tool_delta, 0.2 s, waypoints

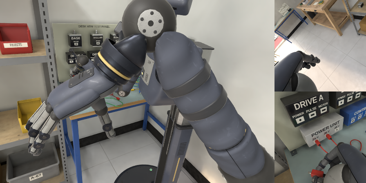R -410 519 1177, -65 75 7, 28 15 95, 3, tips 16 33 124, 16 57 126, 7 45 63, -10 42 56, -22 42 51. L -87 225 247, 0 100 0, 97 0 22, 96, tips 15 12 123, 21 -106 124, 4 -106 125, -13 -107 122, -28 -104 102. Base. Camera 666, 4 46 89, 100 -9 0

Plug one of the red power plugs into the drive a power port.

R519508485493503517497t501506499i501494498m500499502r500501501l500500500 L500500500 B500500500
